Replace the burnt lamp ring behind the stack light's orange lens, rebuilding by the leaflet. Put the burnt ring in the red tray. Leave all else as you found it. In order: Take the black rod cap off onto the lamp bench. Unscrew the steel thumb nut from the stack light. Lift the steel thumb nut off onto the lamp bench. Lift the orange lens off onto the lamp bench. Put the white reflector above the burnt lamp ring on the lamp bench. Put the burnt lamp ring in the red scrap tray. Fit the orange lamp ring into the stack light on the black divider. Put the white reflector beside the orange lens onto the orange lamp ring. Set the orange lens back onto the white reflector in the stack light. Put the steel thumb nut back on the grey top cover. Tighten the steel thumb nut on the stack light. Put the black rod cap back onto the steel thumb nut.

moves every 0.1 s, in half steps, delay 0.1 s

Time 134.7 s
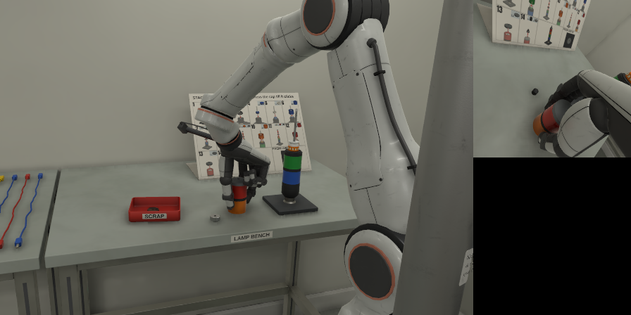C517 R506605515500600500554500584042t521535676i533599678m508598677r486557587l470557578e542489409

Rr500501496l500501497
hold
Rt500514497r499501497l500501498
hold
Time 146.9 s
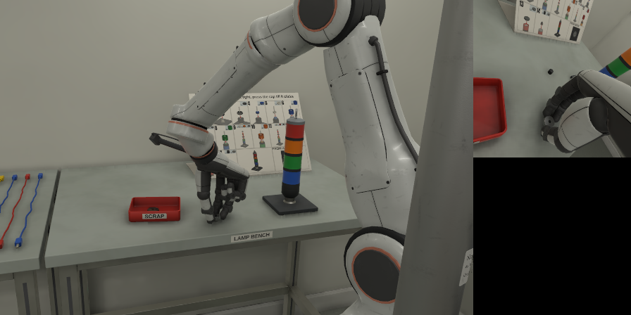C517 R493609497500600499554501584016t521549676i534586678m509586677r486557586l470557578e539488404

hold
Rr499501497l500501497
hold
Rr499502498l500501498
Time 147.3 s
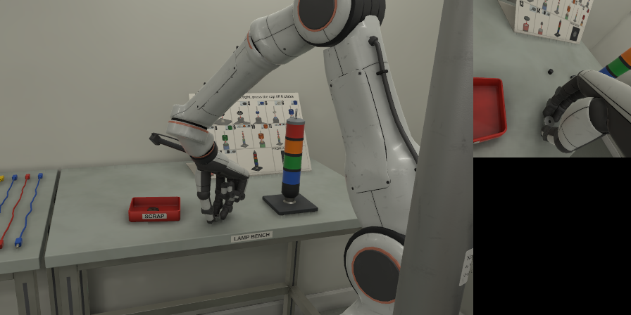C517 R493609497500600499554501584016t521549676i534586678m509586677r486558582l470558574e539488404

R502500496
R502490496t502513496i499492498m499494498r500502499l500501499
R502474498500496500500t502512497r500502499
R504446500500480500500
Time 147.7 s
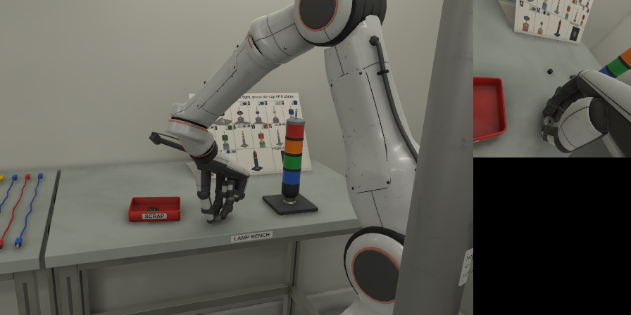C517 R493608497500600499554501584016t521549676i534586678m509586677r486560580l469560572e539488403

R508426502500464500500t502511497i498493498m500495498
R516410507500452502500t502510497i499494498m500496498
R522404511500448502500t502511497
R527410513500450500500i499493498
